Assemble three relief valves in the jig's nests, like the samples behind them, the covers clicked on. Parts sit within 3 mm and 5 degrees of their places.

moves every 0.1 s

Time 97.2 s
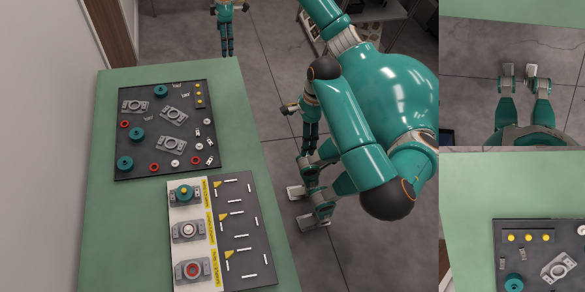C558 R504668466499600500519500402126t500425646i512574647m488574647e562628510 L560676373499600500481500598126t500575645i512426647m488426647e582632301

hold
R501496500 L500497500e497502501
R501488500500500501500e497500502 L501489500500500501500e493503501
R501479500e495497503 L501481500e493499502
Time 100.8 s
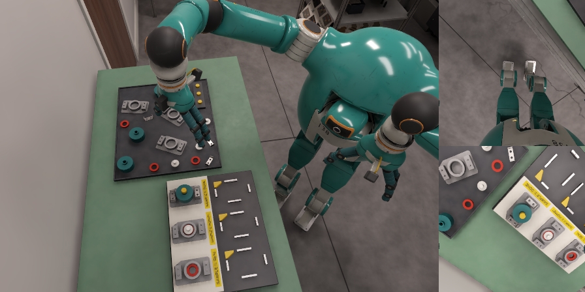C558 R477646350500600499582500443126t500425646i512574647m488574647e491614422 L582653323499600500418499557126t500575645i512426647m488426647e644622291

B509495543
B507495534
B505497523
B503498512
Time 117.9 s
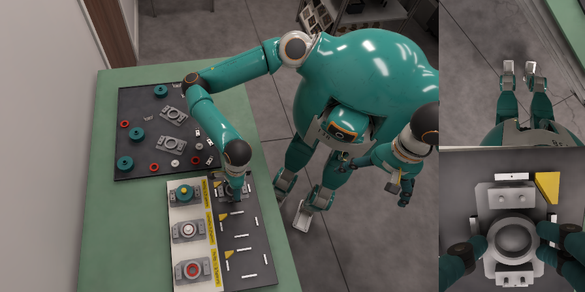C558 R513720343500600500482500598043t500469645i512530646m488530647e482671411 L588653319499600500413499549126t500575645i512426647m488426647e654622293

Rt500497500i500503500m500503500
R500499500t500496500i500504500m500504500
R500493500t500493500i500507500m500507500
R499487501
R494483509500502500500i500504500
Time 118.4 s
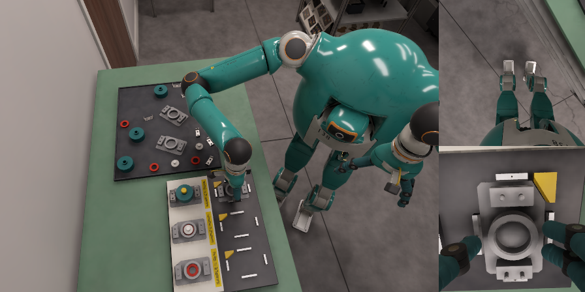C558 R513717343500600500482500598055t500463645i512535646m488535647e481669411 L588653319499600500413499549126t500575645i512426647m488426647e654622293

R487481520500504500500t500499500e491478521
R478484531500507500500e489469536
R473488539500510500500e492470546
R471491543500511499500
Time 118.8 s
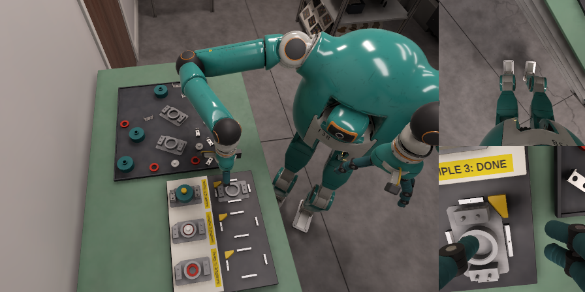C558 R504710356499600500493500600058t500462645i512537646m488537647e477658426 L588653319499600500413499549126t500575645i512426647m488426647e654622293

R471493544501511499500
R471495543501511500500
R471496543500511500500
R471497544500511500500
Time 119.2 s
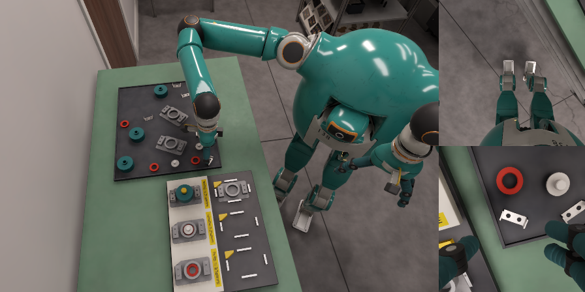C558 R491708375500600500510500599058t500462645i512537646m488537647e480642449 L588653319499600500413499549126t500575645i512426647m488426647e654622293

R471498543500511500500
R471500543500511499500
R471501543500511499500
R470501543501512500500
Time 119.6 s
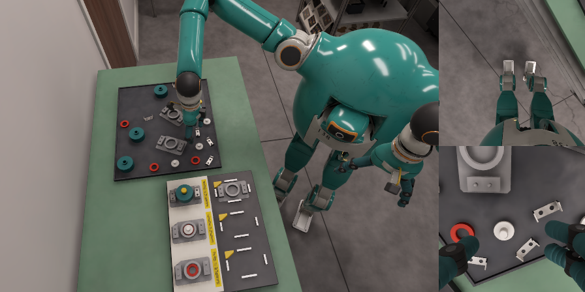C558 R478708394501600500527500596058t500462645i512537646m488537647e491617460 L588653319499600500413499549126t500575645i512426647m488426647e654622293

R470501542500512500500
R470504543500511500500
R471505543500511500500
R473507540500511500500
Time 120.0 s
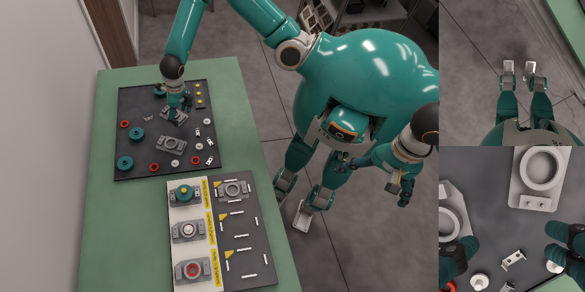C558 R464710413501600500544500590058t500462645i512537646m488537647e499606462 L588653319499600500413499549126t500575645i512426647m488426647e654622293

R475509536500511500500
R482511527501509500500
R488511517501506500500
R494507508
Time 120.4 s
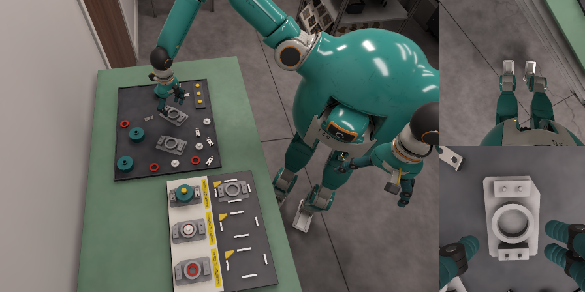C558 R455714426501600500555500583058t500462645i512537646m488537647e498607463 L588653319499600500413499549126t500575645i512426647m488426647e654622293

R499502503500501501500
hold
hold
R500505498
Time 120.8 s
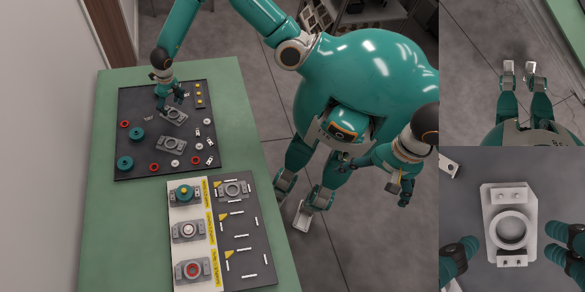C558 R455714426500600500556500583058t500462645i512537646m488537647e498607463 L588653319499600500413499549126t500575645i512426647m488426647e654622293

R501510496
R501515497
R500516499
R499512500
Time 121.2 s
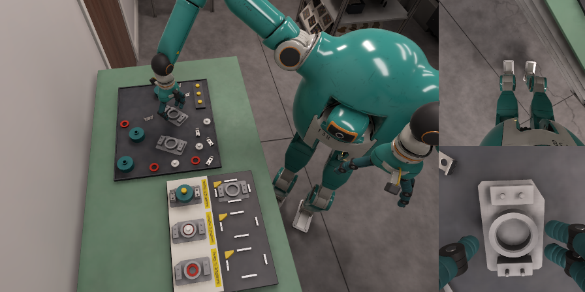C558 R455720425500600500556500583058t500462645i512537646m488537647e496610462 L588653319499600500413499549126t500575645i512426647m488426647e654622293

R500507501
hold
hold
hold
Rt500508500i500492500m500492500
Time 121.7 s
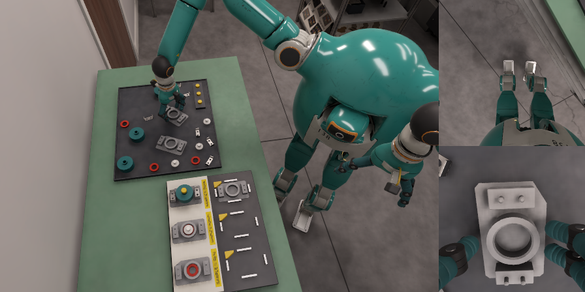C558 R455722425500600500556500583058t500462645i512537646m488537647e495611462 L588653319499600500413499549126t500575645i512426647m488426647e654622293

Rt500512500i500488500m500488500
Rt500512500i500488500m500488500
Rt500502500i500499500m500498500
Rt500505499i500497499m500497499
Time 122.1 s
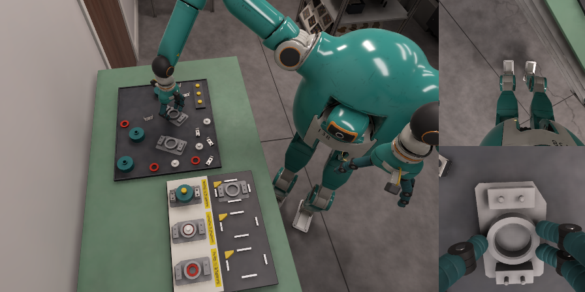C558 R455722425500600500556500583041t500471645i512529646m488529647e495611462 L588653319499600500413499549126t500575645i512426647m488426647e654622293

Rt500510497i500494498m500493498
Rt500513496i500491497m500491497
Ri500491498m500491498
R500498500t500513497i500490498m500489498
R500494500
R500490500
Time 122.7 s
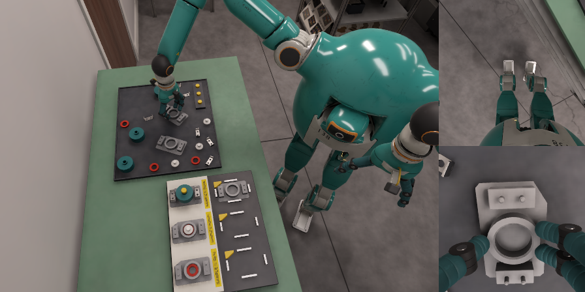C558 R455720425500600500556500583040t500471645i512528646m488528647e495611462 L588653319499600500413499549126t500575645i512426647m488426647e654622293

R500486500
R500483500
R500483500
R500488499
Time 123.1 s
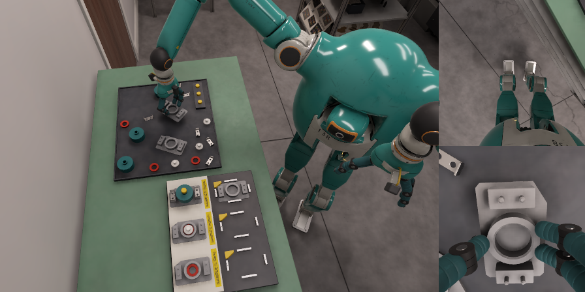C558 R455713425500600500556500583040t500471645i512528646m488528647e498607463 L588653319499600500413499549126t500575645i512426647m488426647e654622293

R501495500500500499500
R500499500
hold
hold
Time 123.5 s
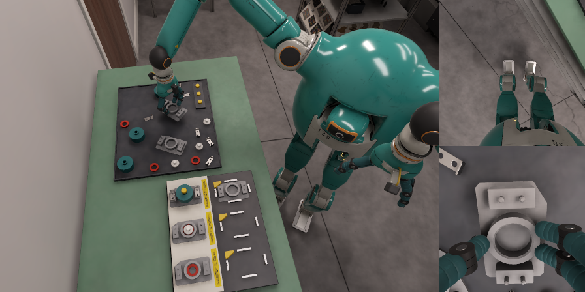C558 R455713425501600500556500583040t500471645i512528646m488528647e499606463 L588653319499600500413499549126t500575645i512426647m488426647e654622293

R505494492500499500500
R511488481500497500500
R518486469501493501500
R522488460501491501500
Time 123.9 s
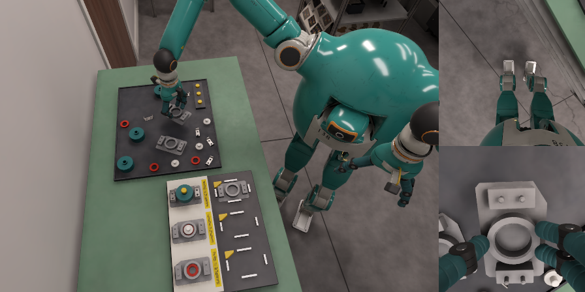C558 R461708415500600501550500587040t500471645i512528646m488528647e499605462 L588653319499600500413499549126t500575645i512426647m488426647e654622293

R525491455500491500500
R525493453500491499500
R526495453500491500500
R526497454500491500500
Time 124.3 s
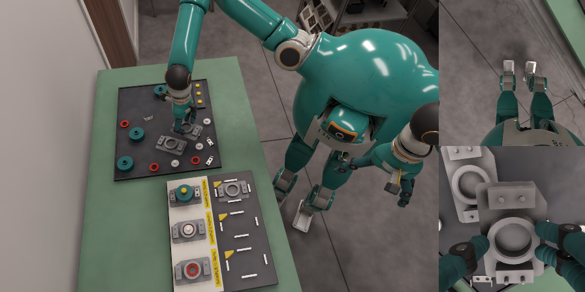C558 R473705395500600501537499593040t500471645i512528646m488528647e493613460 L588653319499600500413500549126t500575645i512426647m488426647e654622293

R525498453499491500500e469565491
R525498453499492500500e470571480
R526498452500492500500e475566464
R526499452500491500500
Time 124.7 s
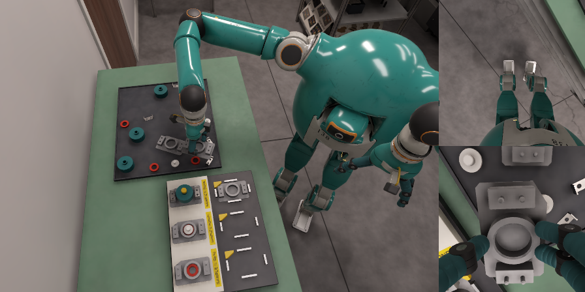C558 R485704373500600500525500597040t500471645i512528646m488528647e480642451 L588653319499600499413500549126t500575645i512426647m488426647e653622293

R526499452500491500500
R527502453500491500500
R526502453499491500500
R526503453500491500500e503511447
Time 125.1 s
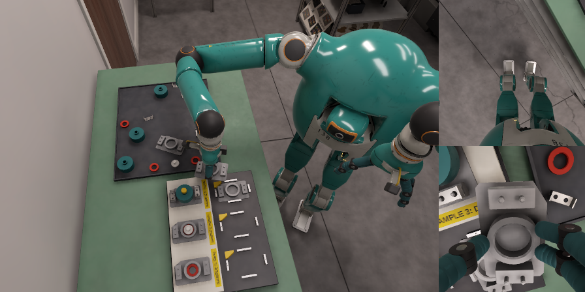C558 R497705352500600500511500599040t500471645i512528646m488528647e477658427 L588653319499600500413500549126t500575645i512426647m488426647e654622293

R526503453500491500500e506505447
R527503452499490500500e509501448
R527507453500491500500e512500450
R525505453499491500500
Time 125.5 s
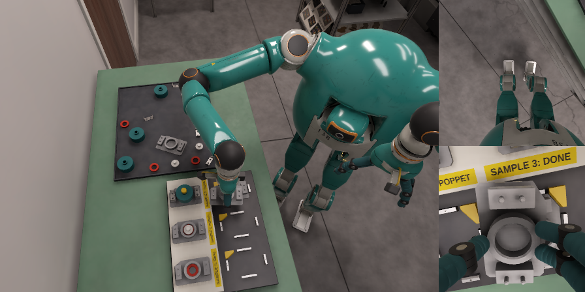C558 R508707331500600501496499600040t500471645i512528646m488528647e481659403 L588653319499600500413500549126t500575645i512426647m488426647e654622293

R524508456499491500500
R523511461499491500500
R517512471499493500500
R510511482500495500500
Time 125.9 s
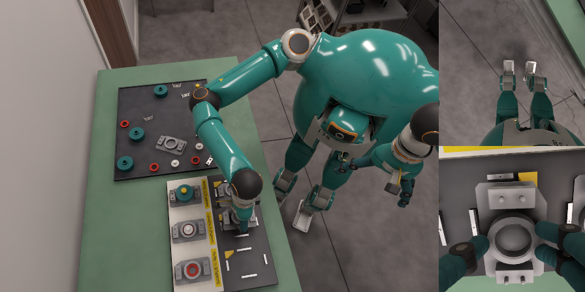C558 R517712316500600501485499599040t500471645i512528646m488528647e490662386 L588653319499600500413499549126t500575645i512426647m488426647e654622293

R504506491
R501502497
R500500500499500500500
hold
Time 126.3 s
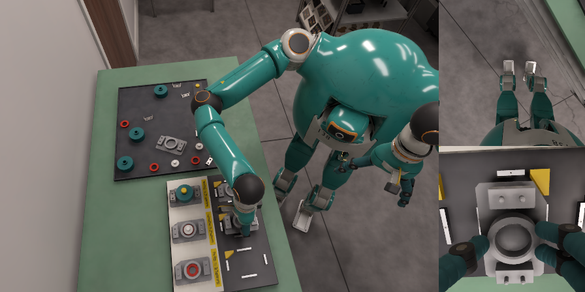C558 R518713315500600500483500599040t500471645i512528646m488528647e491663384 L588653319499600500413499549126t500575645i512426647m488426647e654622293

hold
R499504500
R498508500499499500500
R499511501
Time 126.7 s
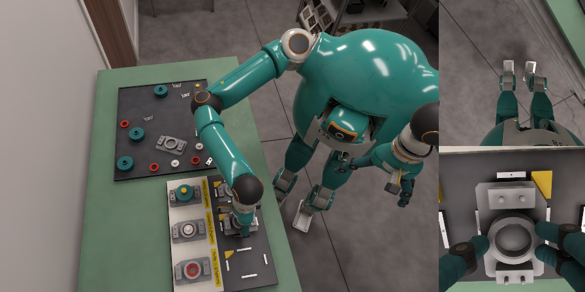C558 R517715315500600499482501598040t500471645i512528646m488528647e491664385 L588653319499600500413499549126t500575645i512426647m488426647e654622293

R500511500
R500508500
R500505500
R500505500
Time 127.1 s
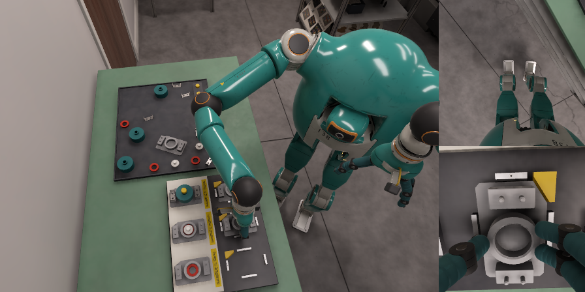C558 R517719315500600499482501598040t500471645i512528646m488528647e491665385 L588653319499600500413499549126t500575645i512426647m488426647e654622293

R500505500
hold
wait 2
R500500500t500507498i500495499m500495499
R500501500t500501500i500499500m500499500
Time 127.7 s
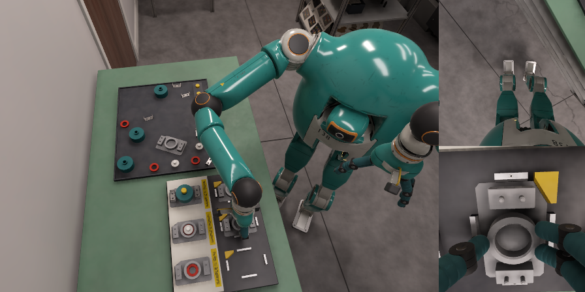C558 R517720315500600499482501598040t500471645i512528646m488528647e491666385 L588653319499600500413499549126t500575645i512426647m488426647e654622293

Rt500498500i500502500m500501500
Rt500497500i500503500m500503500
Rt500496500i500504500m500504500
R500499500t500493500i500507500m500508500
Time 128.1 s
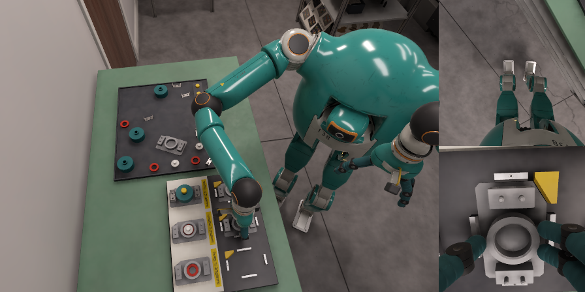C558 R517720315500600499482501598046t500468646i512531646m488531647e491666385 L588653319499600500413499549126t500575645i512426647m488426647e654622293

R500494500m500506500
R499487501
R494481507500501500500
R488478516500503500500
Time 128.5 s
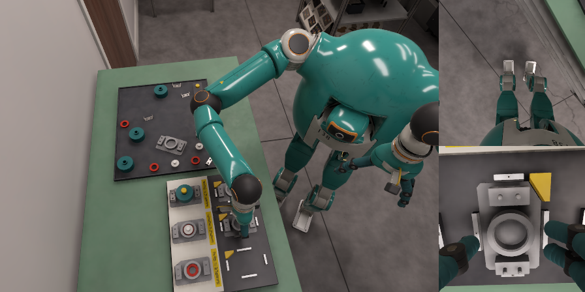C558 R516715316500600499483501599057t500462646i512536646m488536647e490664386 L588653319499600500413499549126t500575645i512426647m488426647e654622293

R479480526500505500500
R472484535501507500500
R468488540501508500500
R468491540500508500500
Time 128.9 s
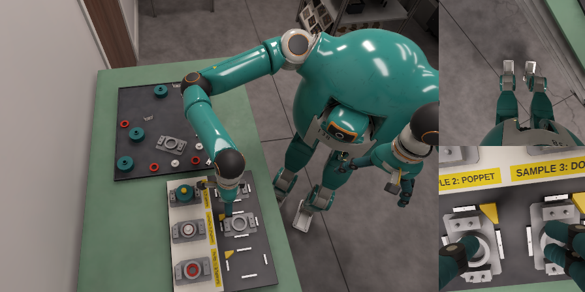C558 R505707330499600499493501600057t500462646i512537646m488537647e482659401 L588653319499600500413499549126t500575645i512426647m488426647e654622293

R468494540500508500500
R468495541501508500500
R468497540501508500500
R468499540500508500500
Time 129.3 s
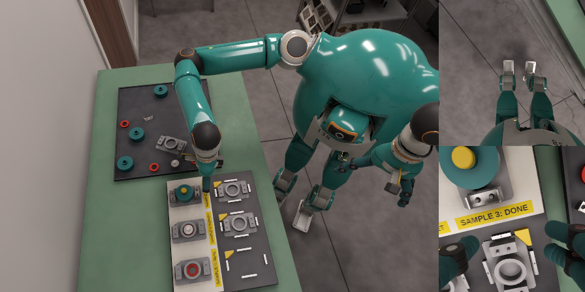C558 R490705348499600499505501600057t500462646i512537646m488537647e477653421 L588653319499600500413499549126t500575645i512426647m488426647e654622293

R468500541500508500500
R468500540500508499500
R468502540501508499500
R468504540501508500500
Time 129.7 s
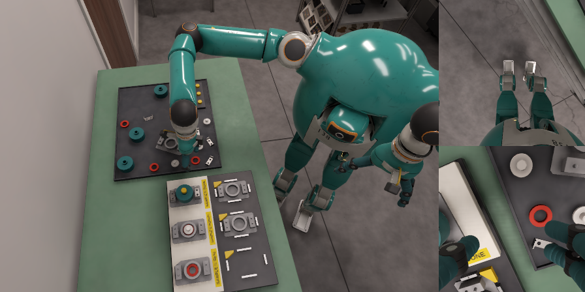C558 R476706366500600500518500598057t500462646i512537646m488537647e478645441 L588653319499600500413499549126t500575645i512426647m488426647e654622293

R468505540500508500500
R468507539500508500500
R471510536500508500500
R474513532500507500500
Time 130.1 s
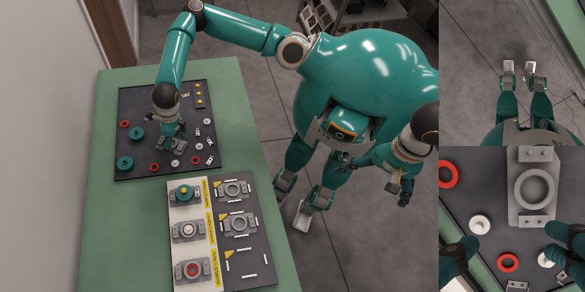C558 R462709383500600499530501595057t500462646i512537646m488537647e482635454 L588653319499600500413499549126t500575645i512426647m488426647e654622293

R481514524500506500500
R488513515500504501500
R495508507
R499503501500501500500
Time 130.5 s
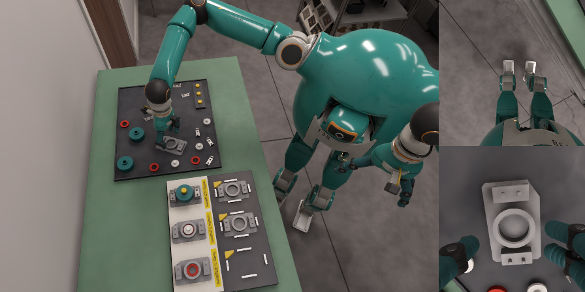C558 R456714390499600499536501593057t500462646i512537646m488537647e484632456 L588653319499600500413499549126t500575645i512426647m488426647e654622293

hold
R500500500
R500501500
R501505500501497500500
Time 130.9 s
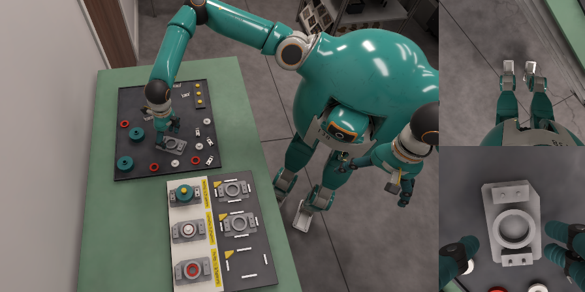C558 R456715390499600499536501593057t500462646i512537646m488537647e484633456 L588653319499600500413499549126t500575645i512426647m488426647e654622293

R502511500501495499500
R501515500500496499500
R500517500
R500513500
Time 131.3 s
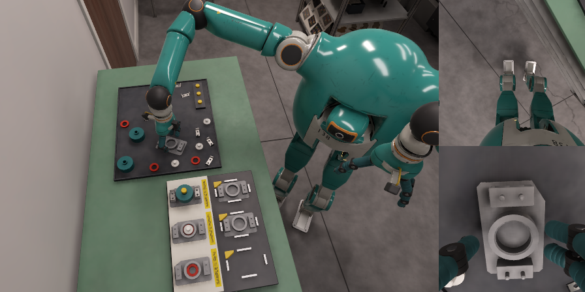C558 R456721390501600500531500595057t500462646i512537646m488537647e483636456 L588653319499600500413499549126t500575645i512426647m488426647e654622293

R500507500
hold
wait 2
Rt500508500i500492500m500491500
Rt500512500i500488500m500488500
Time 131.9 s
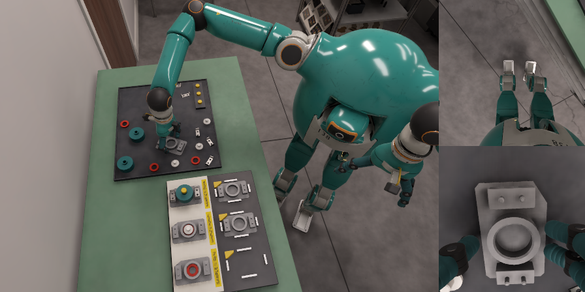C558 R456722390500600500531500595055t500463646i512536646m488535647e482637455 L588653319499600500413499549126t500575645i512426647m488426647e654622293

Rt500512500i500488500m500488500
Rt500502499i500499500m500498499
Rt500506498i500497499m500495498
Rt500511496i500493498m500492497
Rt500513497i500491498m500490498
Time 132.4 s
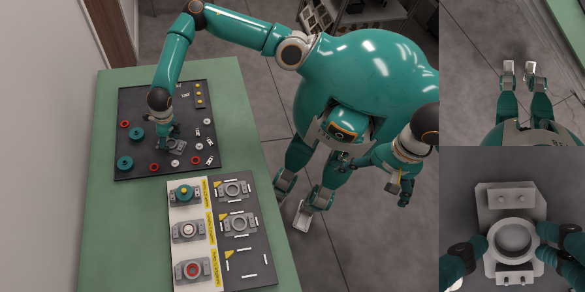C558 R456722390500600500531500595041t500471645i512529646m488528646e482637455 L588653319499600500413499549126t500575645i512426647m488426647e654622293

R501500500t500514497i500490498m500490498
R501498500t500513497
R500495501m500489498
R500490500
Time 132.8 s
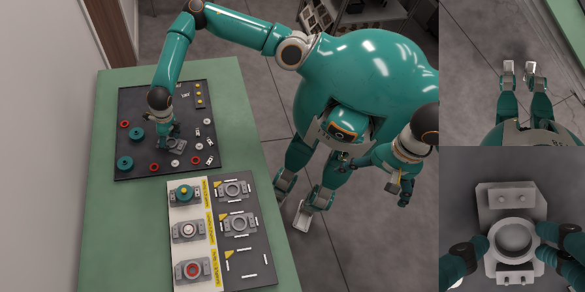C558 R456721391500600500531500595040t500471645i512528646m488528647e482636456 L588653319499600500413499549126t500575645i512426647m488426647e654622293

R500486500
R500484500
R500483500
R500487500
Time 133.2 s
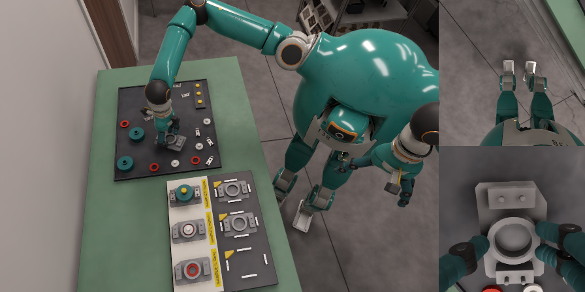C558 R456714390500600500531500595040t500471645i512528646m488528647e484633456 L588653319499600500413499549126t500575645i512426647m488426647e654622293

R500495500501500500500
R500499500
hold
hold
R503490493500499500500
